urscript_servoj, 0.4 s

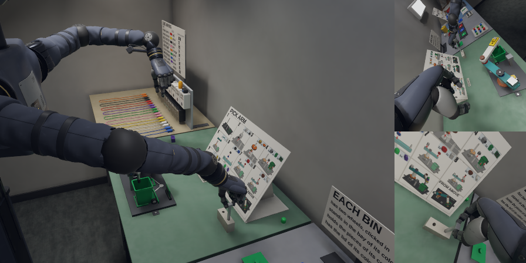R joints 82 22 -119 65 59 -31 59, 685 -134 111, 0 0 -100, 98 20 0, 4, tips 15 32 124, 16 58 126, 7 44 64, -10 42 56, -21 41 51. L joints 105 74 -106 96 124 -65 -55, 498 340 342, 0 0 -100, -36 93 0, 23, tips 15 -21 124, 15 -74 126, 6 -43 74, -10 -41 66, -21 -39 59. Torso joints 821. Base. Camera 426 -872 788, 17 87 -47, 98 -18 1
servoj([1.4297, 0.3898, -2.0734, 1.1372, 1.0273, -0.5333, 1.0383]) # right
rq_move(244) # right
set_thumb([0.015, 0.032, 0.124]) # right
set_index([0.016, 0.058, 0.126]) # right
set_middle([0.007, 0.044, 0.064]) # right
set_ring([-0.010, 0.042, 0.056]) # right
set_little([-0.021, 0.041, 0.051]) # right
servoj([1.8392, 1.2863, -1.8535, 1.6694, 2.1580, -1.1285, -0.9557]) # left
rq_move(194) # left
set_thumb([0.015, -0.021, 0.124]) # left
set_index([0.015, -0.074, 0.126]) # left
set_middle([0.006, -0.043, 0.074]) # left
set_ring([-0.010, -0.041, 0.066]) # left
set_little([-0.021, -0.039, 0.059]) # left
set_torso([0.821])
set_base([0.000, 0.000, 0.0000])

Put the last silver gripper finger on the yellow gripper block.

servoj([1.5555, 0.4374, -2.0716, 1.3207, 1.0186, -0.6708, 1.1531]) # right
rq_move(255) # right
set_thumb([0.016, 0.042, 0.122]) # right
set_index([0.018, 0.048, 0.123]) # right
set_middle([0.007, 0.045, 0.063]) # right
set_ring([-0.010, 0.042, 0.057]) # right
servoj([1.8391, 1.2888, -1.8537, 1.6716, 2.1574, -1.1280, -0.9563]) # left
set_thumb([0.015, -0.021, 0.125]) # left
set_little([-0.022, -0.039, 0.059]) # left
set_base([0.000, 0.000, -0.0002])
